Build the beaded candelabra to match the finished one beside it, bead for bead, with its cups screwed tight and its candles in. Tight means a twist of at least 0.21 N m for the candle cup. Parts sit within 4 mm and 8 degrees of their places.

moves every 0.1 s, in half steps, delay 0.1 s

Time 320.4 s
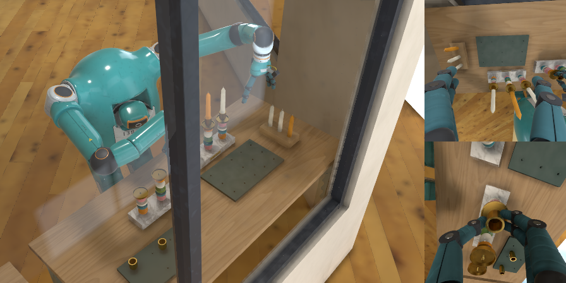C542 R469820569501600500589499454021t500478645i512516647m488517647e414773519 L547765608500600500426500433126t500575645i512426647m488426647e531740673

R496502503502582501500
R496502503502580501500
R496502503500580500500
R496502503500580500500
R496502503502580501500
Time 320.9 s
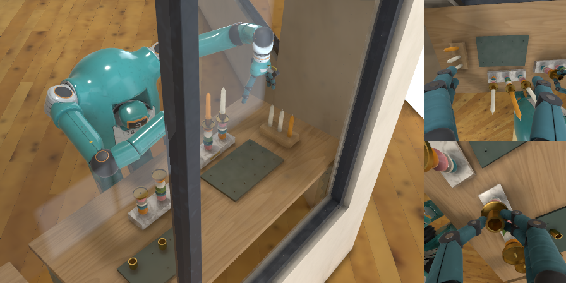C542 R469820569501600499532499405021t500478645i512516647m488516647e414776520 L547765608500600500426500433126t500575645i512426647m488426647e531740673

R496500503502582501500
R496500503502576501500
R498502504500546500500
hold
hold
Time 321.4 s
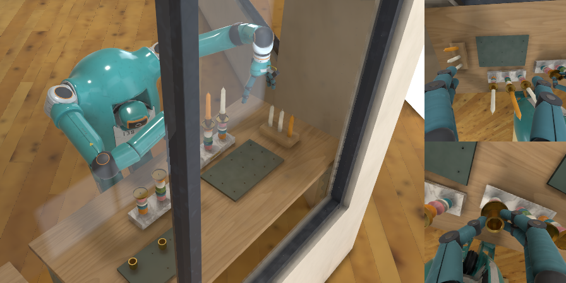C542 R469820569500600499467500406021t500478645i512516647m488516647e415778521 L547765608500600500426500433126t500575645i512426647m488426647e531740673

hold
R500500500500500500500
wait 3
Rt500504499i500496499m500495499
Rt500501500i500499500m500499500
Rt500499500i500501500m500501500
Rt500498500i500503500m500503500
Rt500496500i500504500m500504500
Rt500495500i500507500m500507500
Rt500497500i500507500m500507500
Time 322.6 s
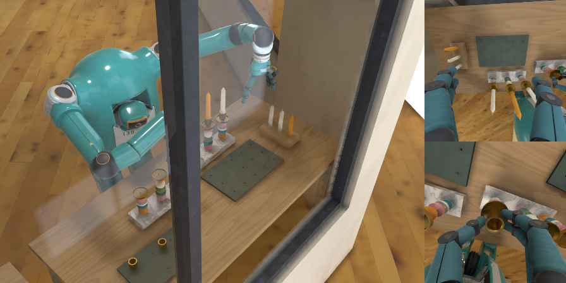C542 R469820569500600499466499406026t500475645i512519647m488519647e415778521 L547765608500600500426500433126t500575645i512426647m488426647e531740673

Rt500501500i500505500m500505500
R499500502t500502500
R498500504e501490498
R500500504502482501500e501468494
R500498500502442501500e499446488
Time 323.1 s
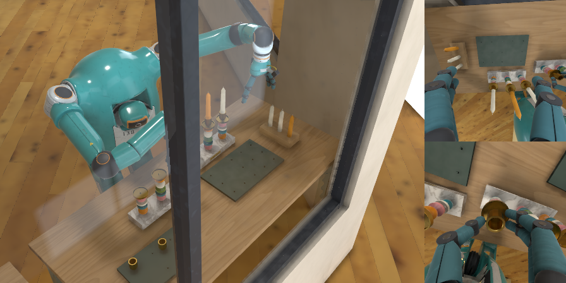C542 R469820569501600499466500406034t500474645i512525647m488525647e415778521 L547765608500600500426500433126t500575645i512426647m488426647e531740673

R500498500500408500500
R498500499500396500500
R500502500499394502500e501488498
R500500500500394500500
R500498500500394500500
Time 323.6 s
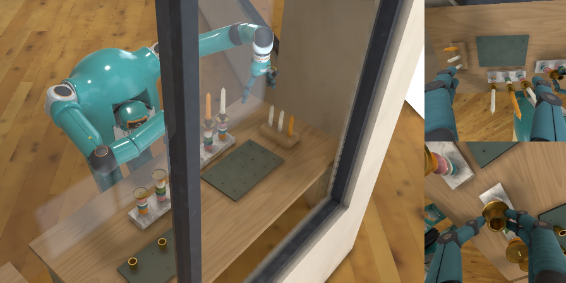C542 R469820569500600499543499410034t500474645i512525647m488525647e415769519 L547765608500600500426500433126t500575645i512426647m488426647e531740673

R500500500500394500500
R500500500500396500500
R500500500499396502500
R500500500499394502500
R500500500500394500500
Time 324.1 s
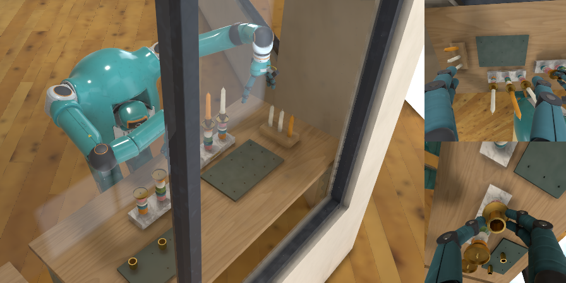C542 R469819569500600499599500488034t500474645i512525647m488525647e415768519 L547765608500600500426500433126t500575645i512426647m488426647e531740673

R500500500500394500500
R500500500500394500500
R502500501500394500500e500488500
R500500500500394500500
R501500498499412502500
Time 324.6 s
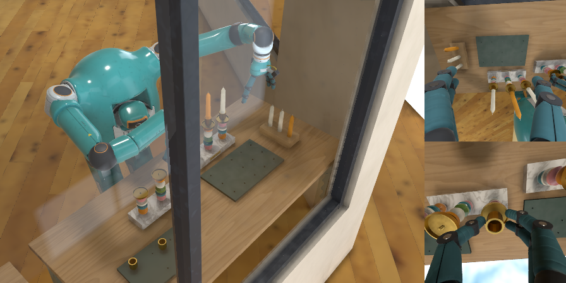C542 R469820569501600500563500577034t500474645i512525647m488525647e415766518 L547765608500600500426500433126t500575645i512426647m488426647e531740673

R500502500499454502500
R500500500500486500500
hold
hold
R503500499
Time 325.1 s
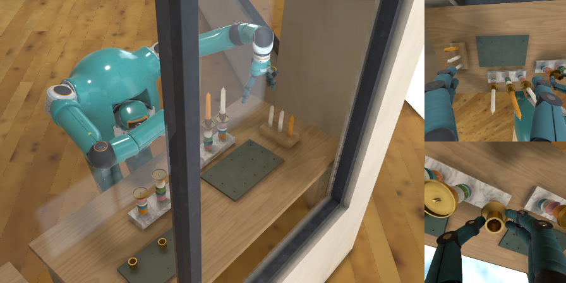C542 R469819569500600500527500596034t500474645i512525647m488525647e415765518 L547765608500600500426500433126t500575645i512426647m488426647e531740673

R504500497
hold
R501500498
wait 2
Rt500504500i500495500m500495500
Rt500505500i500494500m500494500
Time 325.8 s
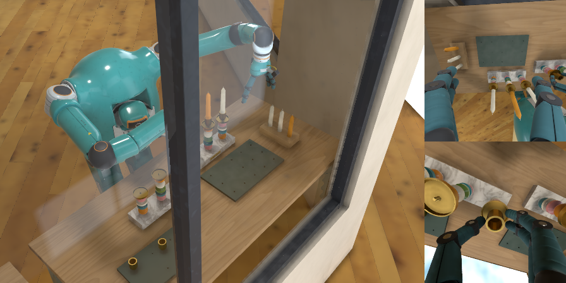C542 R470819569500600500527500596034t500474645i512525647m488525647e415765518 L547765608500600500426500433126t500575645i512426647m488426647e531740673

Rt500505500
Rt500502500i500494500m500494500
Rt500499500i500494500m500494500
Ri500499500m500494500
Rt500502499i500498499m500499499
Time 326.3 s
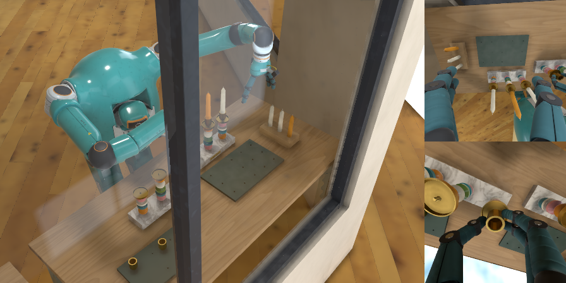C542 R470819569500600500527500596024t500477646i512518648m488517647e415765518 L547765608500600500426500433126t500575645i512426647m488426647e531740673

Rt500509498i500494498m500496498
Rt500515495i500490496m500492496
Ri500490496
Ri500489497m500491497
Ri500489497m500491497
hold
Rt500514495i500488496m500490497
R500500500500510500500
R500498500500518500500
R500500500500522500500m500489496
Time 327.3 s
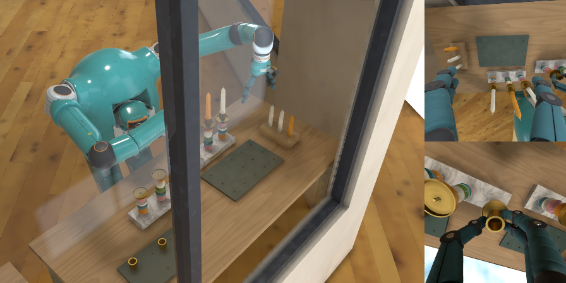C542 R470820569500600500530500595021t500479645i512517647m488516647e415766518 L547765608500600500426500433126t500575645i512426647m488426647e531740673

R500500500500524500500t500515494i500488495
R499500502500522500500
R499500502500522500500t500516494i500487495
R500500500500522500500
R500500500500522500500m500488496
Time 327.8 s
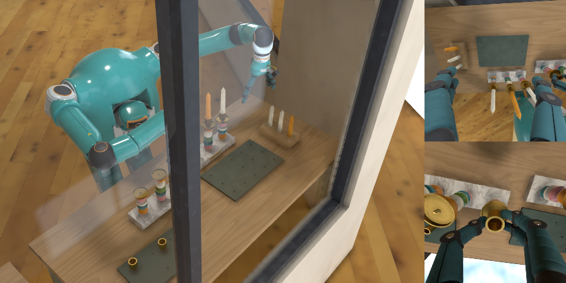C542 R470820569500600500550500587020t500479645i512517647m488516646e415766518 L547765608500600500426500433126t500575645i512426647m488426647e531740673

R500498500500524500500
R499498502500524500500t500517493i500487495m500488495
R499498502500522500500
R500498500500522500500
R500498500500522500500
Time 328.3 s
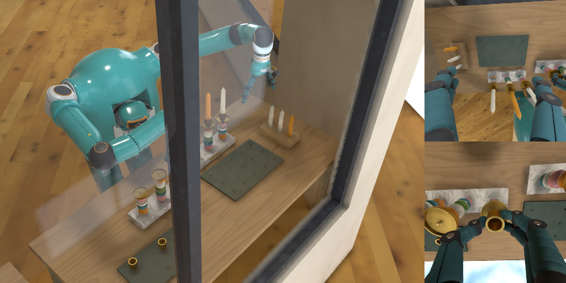C542 R469820569500600500567500574020t500479645i512517647m488516646e415766519 L547765608500600500426500433126t500575645i512426647m488426647e531740673

R500498500500524500500
R500500500500524500500
R500500500500522500500
R500500500500522500500
R500500500500522500500
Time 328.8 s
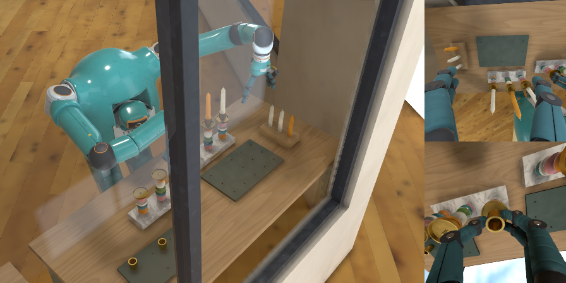C542 R469820568500600500582500558020t500479645i512517647m488516646e414767519 L547765608500600500426500433126t500575645i512426647m488426647e531740673

R500500500500522500500
R500500500500524500500
R500500500500524500500
R500500500500522500500
R500500500500522500500
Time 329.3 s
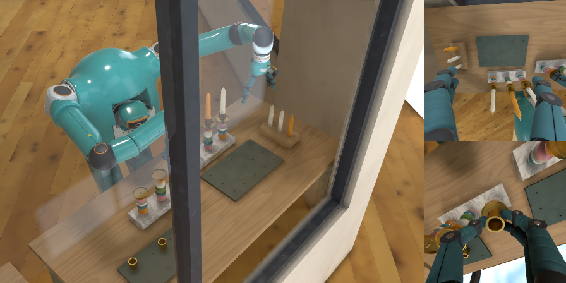C542 R469820568500600500592500538020t500479645i512517647m488516646e414767519 L547765608500600500426500433126t500575645i512426647m488426647e531740673

R500500500500522500500
R500498500500522500500
R499498502500524500500
R499500502500524500500e501494498
R499500502500522500500
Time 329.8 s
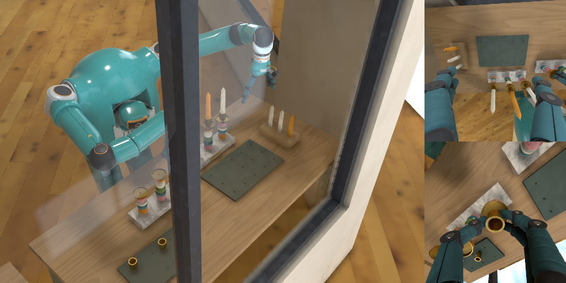C542 R469820569500600500598500517020t500479645i512517647m488516646e414768519 L547765608500600500426500433126t500575645i512426647m488426647e531740673

R499498502500522500500
R500500500500522500500
R500500500500522500500
R500500500500524500500
R502500501500524500500
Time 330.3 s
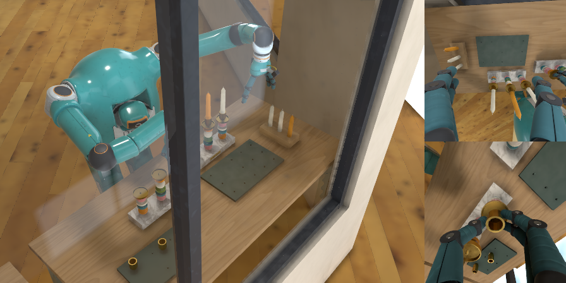C542 R469820569500600500600500496020t500479645i512517647m488516646e414767518 L547765608500600500426500433126t500575645i512426647m488426647e531740673

R502500501500522500500
R502500501500522500500
R502500501500522500500
R502500501500522500500
R502498501501524498500
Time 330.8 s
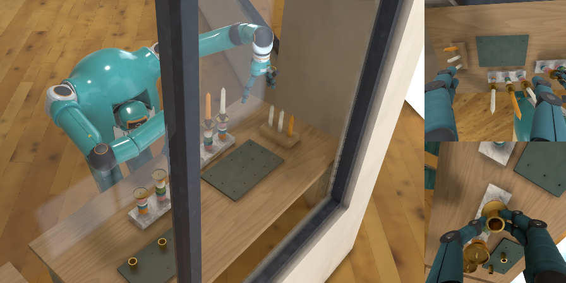C542 R469820569500600500597500475020t500479645i512517647m488516646e415768519 L547765608500600500426500433126t500575645i512426647m488426647e531740673

R501498503501524498500
R501498503500522500500
R502500501500522500500
R502500501500522500500
R502498501498522499500
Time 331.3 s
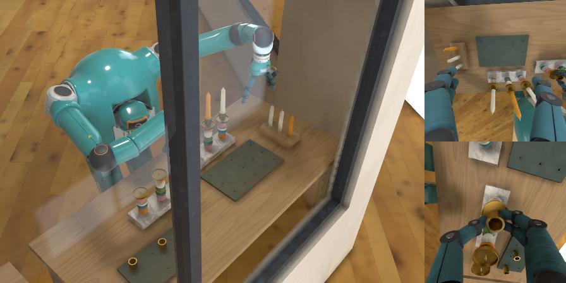C542 R469820569500600500589500454020t500479645i512517647m488516646e414768518 L547765608500600500426500433126t500575645i512426647m488426647e531740673

R502498501500522500500
R502498501500524500500
R502498501500524500500
R502498501500522500500
R502498501500522500500
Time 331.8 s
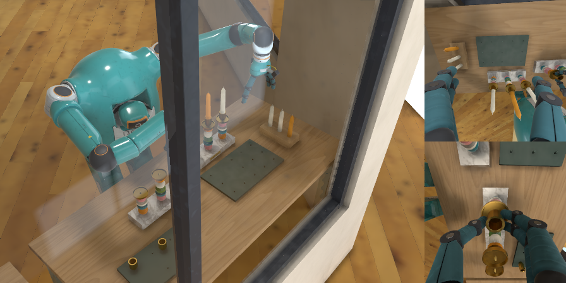C542 R469820569500600500577500436020t500479645i512517647m488516646e415769519 L547765608500600500426500433126t500575645i512426647m488426647e531740673

R502498501498522499500
R502498501498522499500
R502498501501524498500
R502498501501524498500
R502498501500522500500
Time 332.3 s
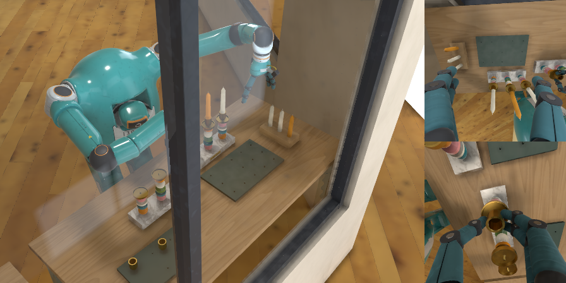C542 R469820569500600500561500421020t500479645i512517647m488516646e415769519 L547765608500600500426500433126t500575645i512426647m488426647e531740673

R502498501500522500500
R502498501500522500500
R502498501500522500500
R502498501500524500500
R503498499500524500500
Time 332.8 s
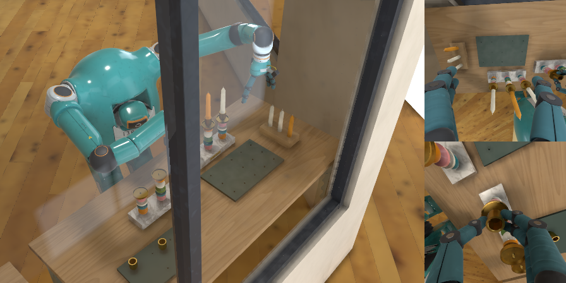C542 R469820569500600500543500410020t500479645i512517647m488516646e415770519 L547765608500600500426500433126t500575645i512426647m488426647e531740673

R503498499500522500500
R503498499501522498500e498494499
R502498501501522498500
R502500501498524499500
R502500501500524500500
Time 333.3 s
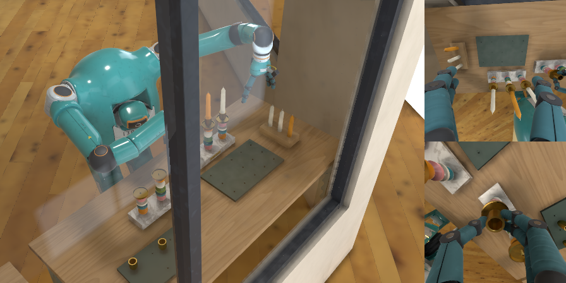C542 R469820569500600500522500402020t500479645i512517647m488516646e414770519 L547765608500600500426500433126t500575645i512426647m488426647e531740673

R503498499500520500500
R503498499500512500500
hold
hold
Rt500513495i500490496m500491497
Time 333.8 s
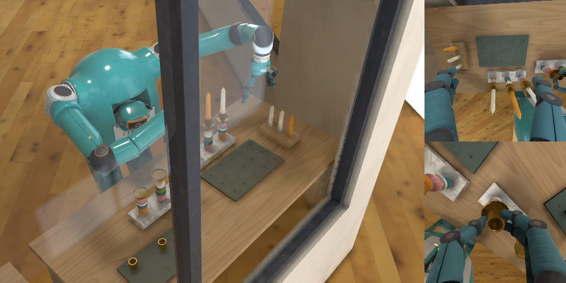C542 R469820569500600500508500400020t500479645i512517647m488516646e415770519 L547765608500600500426500433126t500575645i512426647m488426647e531740673

Rt500504499i500496499m500497499
Rt500499500i500501500m500501500
Rt500498500i500502500m500502500
Rt500497500i500503500m500503500
Rt500496500i500504500m500504500
Rt500496500i500506500m500507500
Rt500498500
Rm500504500
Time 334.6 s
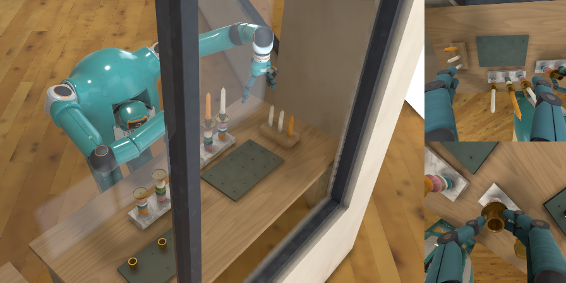C542 R470819569500600500508500400031t500474645i512522647m488521647e415770519 L547765608500600500426500433126t500575645i512426647m488426647e531740673

Rt500501500
hold
hold
R500500500500494500500
R500500500500456500500
R500500500500416500500
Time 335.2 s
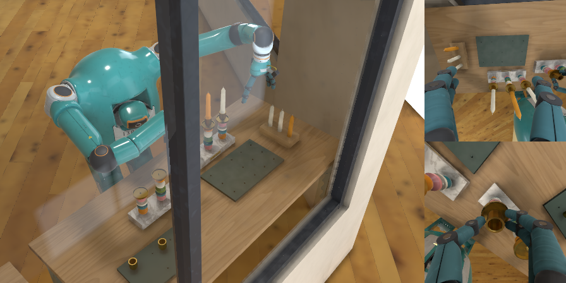C542 R470820569500600500514500401034t500474645i512525647m488525647e415770519 L547765608500600500426500433126t500575645i512426647m488426647e531740673

R500500500500398500500
R500500500500396500500
R500500500500394500500
R501500498500394500500
R498500499500394500500
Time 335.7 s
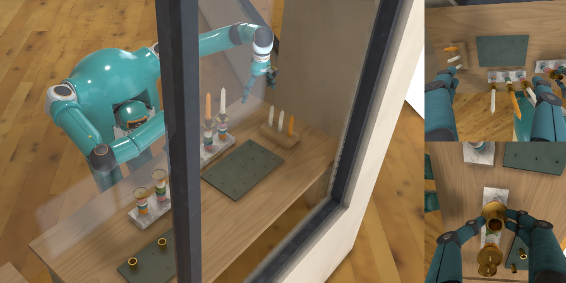C542 R470820569500600500590500455034t500474645i512525647m488525647e415769519 L547765608500600500426500433126t500575645i512426647m488426647e531740673

R498500499500394500500e499488497
R500500500500394500500
R500500500500394500500
R500500500500394500500
R500500500500396500500
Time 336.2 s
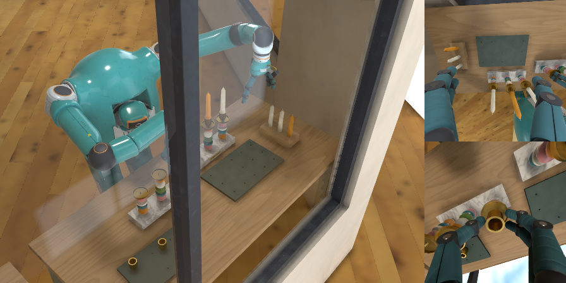C542 R469820569500600500586500551034t500474645i512525647m488525647e414767518 L547765608500600500426500433126t500575645i512426647m488426647e531740673

R500500500500394500500
R500498500498394499500
R500498500498394499500
R500500500499394502500
R500500500499396502500
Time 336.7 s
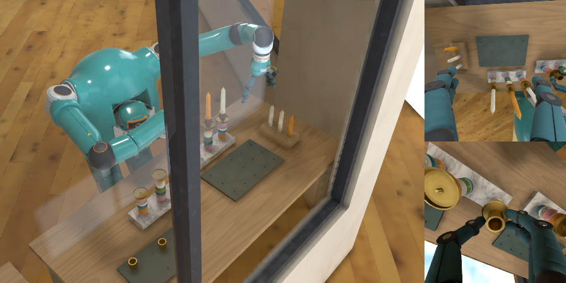C542 R469819568501600500502500600034t500474645i512525647m488525647e414766518 L547765608500600500426500433126t500575645i512426647m488426647e531740673

R502500501500394500500e500490500
R500500500500394500500
R500500500500394500500
R500502500500394500500
R500502500500394500500
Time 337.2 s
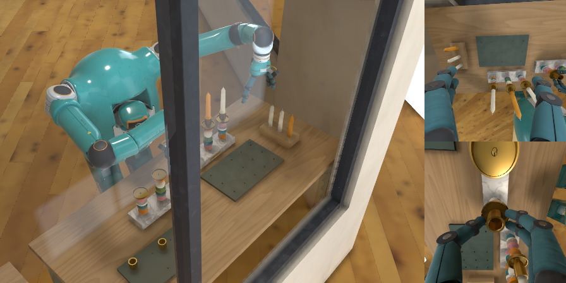C542 R470819568500600500417500556034t500474645i512525647m488525647e414764518 L547765608500600500426500433126t500575645i512426647m488426647e531740673

R500500500500396500500
R500498500500402500500
R500498500500440500500
R500500500500480500500
hold
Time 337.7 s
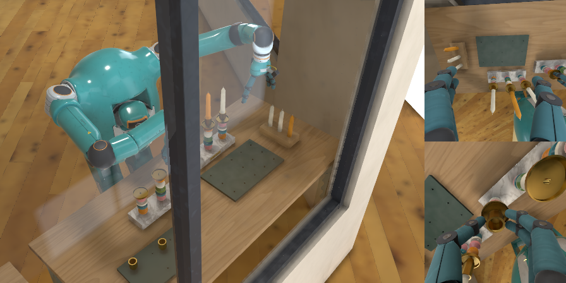C542 R470819568500600500402500483034t500474645i512525647m488525647e414764518 L547765608500600500426500433126t500575645i512426647m488426647e531740673

hold
Rt500504500i500495500m500496500
Rt500505500m500495500
Ri500495500m500495500
Rt500505500i500494500m500495500
Rt500499500i500495500m500495500
Rt500499500i500494500m500495500
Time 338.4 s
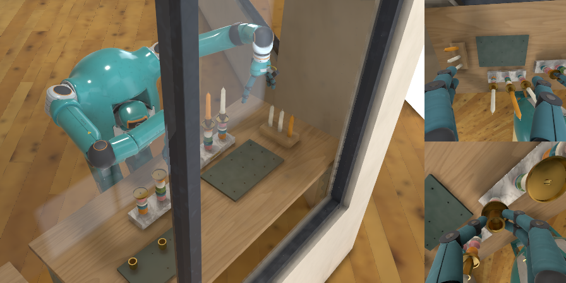C542 R470820568500600500402500482024t500478646i512519647m488520647e414764518 L547765608500600500426500433126t500575645i512426647m488426647e531740673

Rt500504499i500497499m500497499
Rt500512496i500494497m500494497
Rt500518494i500490496m500491496
Ri500489496m500490496
Rm500489496
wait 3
R500500500500516500500
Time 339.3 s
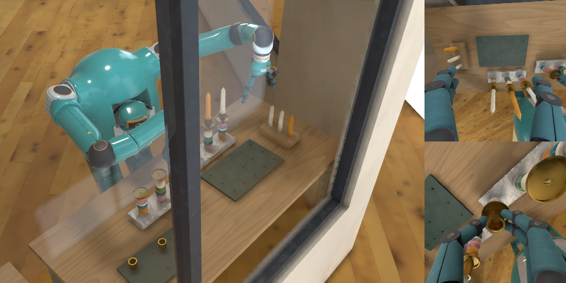C542 R470820568500600500402500483021t500480645i512518647m488518646e414764518 L547765608500600500426500433126t500575645i512426647m488426647e531740673

R500500500500534500500
R500500500500540500500
R500500500500540500500
R500498500500540500500e500494500
R500498500500540500500
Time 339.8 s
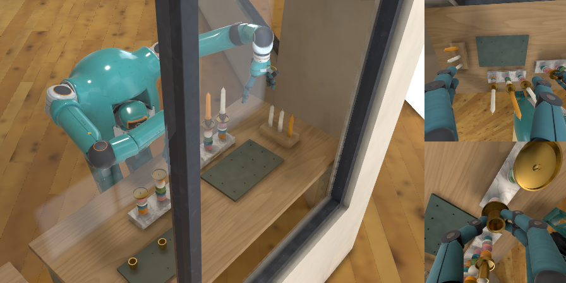C542 R470820568500600500401500514021t500480645i512518647m488518646e414765518 L547765608500600500426500433126t500575645i512426647m488426647e531740673

R499498502500540500500
R499498502500540500500
R499498502500540500500
R499498502500540500500
R499498502500540500500
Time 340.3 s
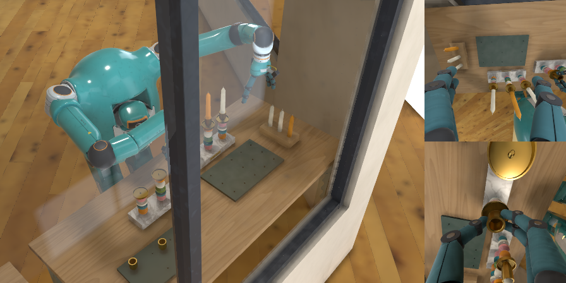C542 R470820568500600500413500550021t500480645i512518647m488518646e414764518 L547765608500600500426500433126t500575645i512426647m488426647e531740673

R499498502500540500500
R499498502500540500500
R501498503500540500500
R501498503500540500500
R501498503501540498500
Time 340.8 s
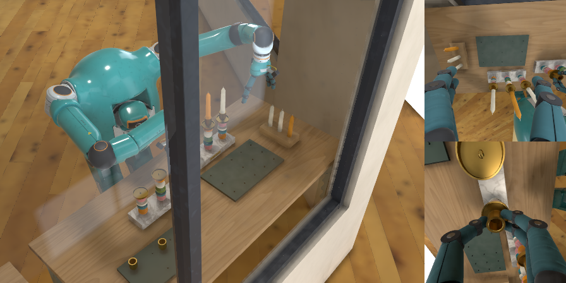C542 R469820568500600500439500579021t500480645i512518647m488518646e415765518 L547765608500600500426500433126t500575645i512426647m488426647e531740673

R501498503501540498500
R501498503500540500500
R501498503500540500500
R501498503500540500500
R501498503500540500500e500494500
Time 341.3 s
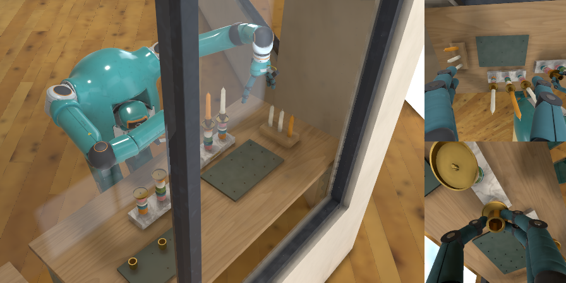C542 R469820568500600500473500596021t500480645i512518647m488518646e414766518 L547765608500600500426500433126t500575645i512426647m488426647e531740673

R501498503500540500500
R502498501501540498500
R502500501501540498500
R502500501500540500500
R501500503500540500500
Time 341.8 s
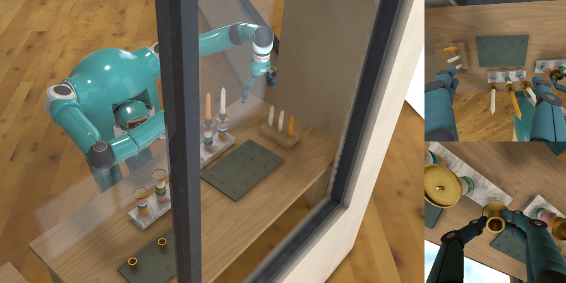C542 R469820568500600500511500599021t500480645i512517647m488518646e414765518 L547765608500600500426500433126t500575645i512426647m488426647e531740673

R501498503500540500500
R502498501500540500500
R502500501501540498500
R502500501501540498500
R502498501500540500500
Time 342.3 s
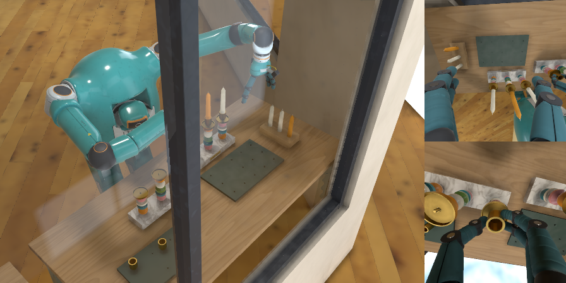C542 R469820569500600500548500588021t500480645i512517647m488518646e414766518 L547765608500600500426500433126t500575645i512426647m488426647e531740673

R502498501500540500500
R502498501500540500500
R503500499500540500500
R503498499500540500500
R503498499501540498500i500489496m500491497e501494498
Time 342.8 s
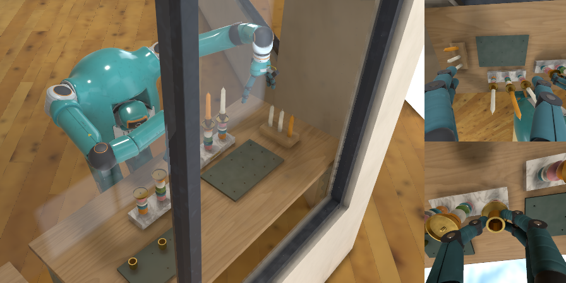C542 R469820569500600500577500564021t500480645i512517647m488518646e414767519 L547765608500600500426500433126t500575645i512426647m488426647e531740673

R503500499501540498500
R503498499500540500500
R503498499498540499500
R503498499498540499500
R503498499500540500500
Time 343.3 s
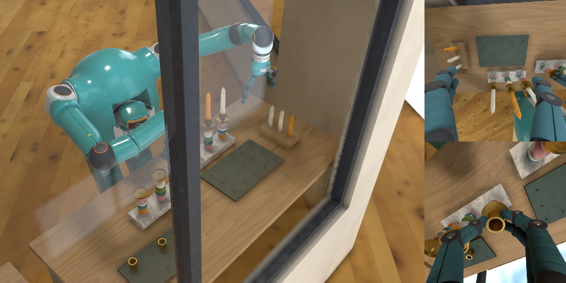C542 R469820569500600500595500530021t500480645i512517647m488518646e415767518 L547765608500600500426500433126t500575645i512426647m488426647e531740673

R503500499500540500500
R503500499500540500500
R501498498500540500500
R501498498501540498500
R501498498499540497500
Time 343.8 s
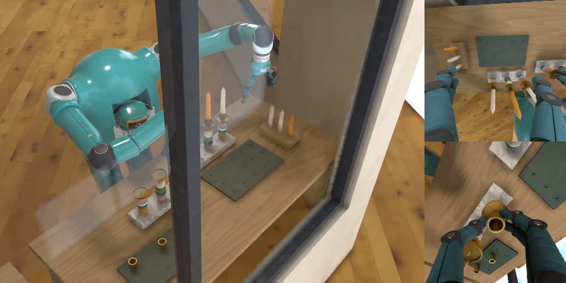C542 R469820569500600500600500493021t500480645i512517647m488518646e415767519 L547765608500600500426500433126t500575645i512426647m488426647e531740673

R501498498498540499500
R503498499500542500500
R501500498500542500500
R501500498500540500500
R501498498500540500500
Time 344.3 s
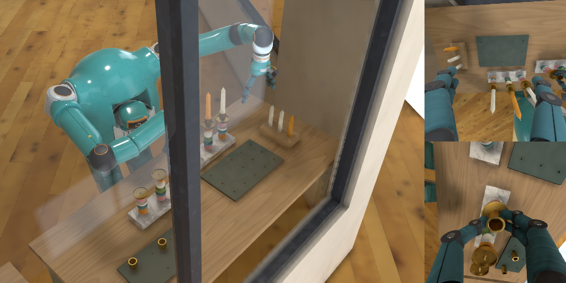C542 R469820569500600500589500455021t500480645i512517647m488518646e415768519 L547765608500600500426500433126t500575645i512426647m488426647e531740673

R501498498500540500500
R501498498500540500500
R501498498500540500500
R501498498500540500500
R501498498500540500500e500494500
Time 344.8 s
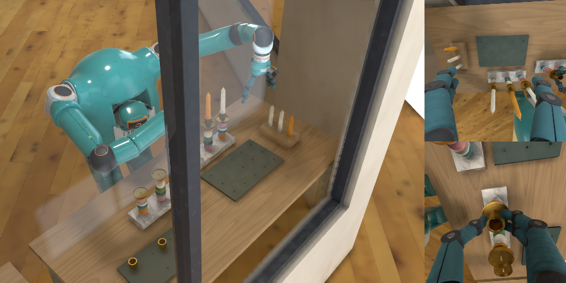C542 R469820569500600500566500425021t500480645i512517647m488518646e415769519 L547765608500600500426500433126t500575645i512426647m488426647e531740673

R501498498498540499500
R501498498498540499500
R501498498500540500500
R501498498500540500500
R500498500500540500500
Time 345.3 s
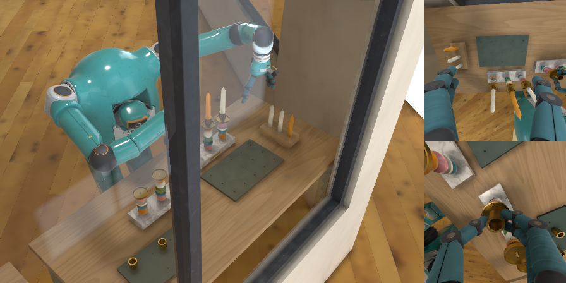C542 R470820569500600500533500406021t500480645i512517646m488518646e415769519 L547765608500600500426500433126t500575645i512426647m488426647e531740673

R500498500500540500500
R500498500500540500500
R501498498500540500500
R501498498500540500500
R500498500500540500500
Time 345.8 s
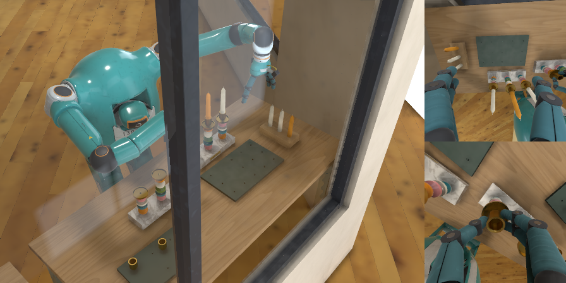C542 R470820569500600500495500400021t500480645i512517646m488518646e415770519 L547765608500600500426500433126t500575645i512426647m488426647e531740673

R500498500500540500500
R500498500500538500500
R500498500500524500500
hold
hold
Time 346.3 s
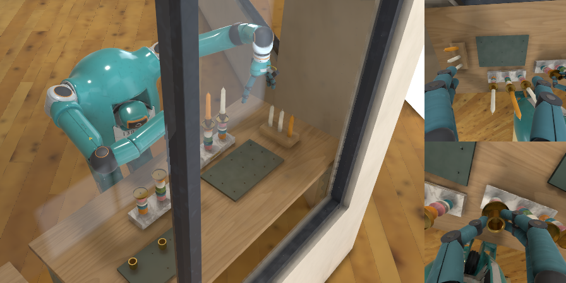C542 R470820569500600500466500406021t500480645i512517647m488518646e415771519 L547765608500600500426500433126t500575645i512426647m488426647e531740673

hold
hold
R500496500
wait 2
Rt500508497i500494498m500495499
Rt500499500i500499500m500499500
Rt500498500i500501500m500501500
Rt500497500i500503500m500503500
Rt500497500i500504500m500504500
Rt500496500i500506500m500505500
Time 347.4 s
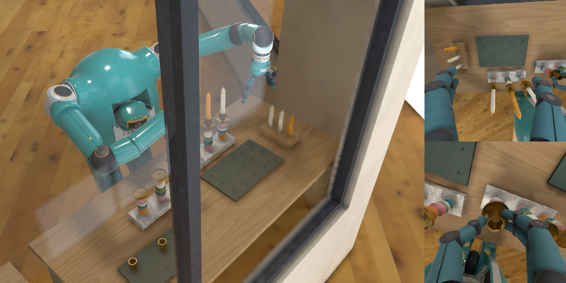C542 R470819569500600500466500406026t500477646i512520647m488520647e415771519 L547765608500600500426500433126t500575645i512426647m488426647e531740673

Rt500497500
hold
hold
hold
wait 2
R498502499500476500500
